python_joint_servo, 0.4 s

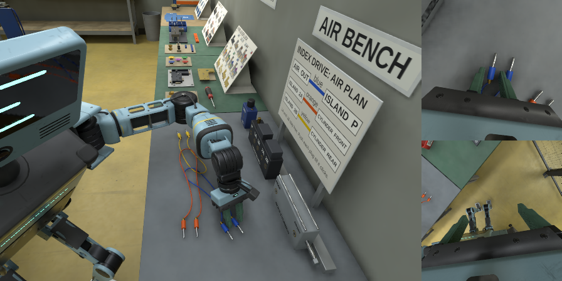R joints 19 146 51 85 143 -108 38, 425 -259 377, 0 0 -100, 0 -100 0, 110. L joints 127 58 -90 103 87 -72 11, 583 280 15, 28 -19 -94, -57 -82 0, 31. Torso joints 264. Base. Camera 653 -138 672, -28 72 -64, 92 39 4
right.servo_j([0.328, 2.542, 0.885, 1.483, 2.504, -1.877, 0.664])
right.gripper.move(0.110)
left.servo_j([2.219, 1.011, -1.571, 1.805, 1.523, -1.252, 0.194])
left.gripper.move(0.031)
torso.move(0.264)
base.move(0.000, 0.000, 0.000)

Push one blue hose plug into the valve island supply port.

right.servo_j([0.328, 2.542, 0.885, 1.482, 2.504, -1.878, 0.663])
left.servo_j([2.217, 1.007, -1.572, 1.801, 1.524, -1.256, 0.195])
left.gripper.move(0.000)
